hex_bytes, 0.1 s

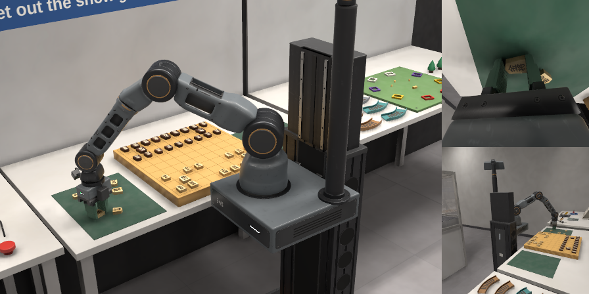R -411 951 1534, 0 100 0, 57 0 82, 33. Base. Camera 968, -1 44 90, 100 3 0

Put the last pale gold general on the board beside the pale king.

7FD80475A800800800BA0800800800
